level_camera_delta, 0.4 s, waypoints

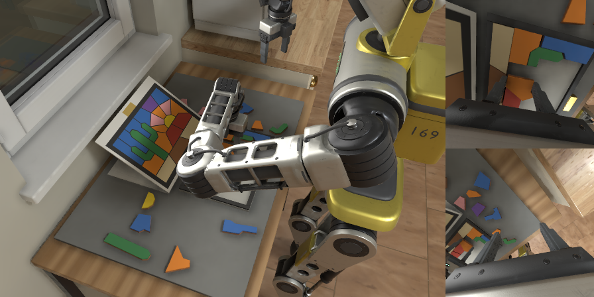R 165 638 966, 0 100 0, 76 0 65, 81. L 13 790 714, 0 100 0, 94 0 -34, 52. Base. Camera 839, 0 75 66, 100 0 0

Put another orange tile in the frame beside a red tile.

L500504500500500500497 B500500500
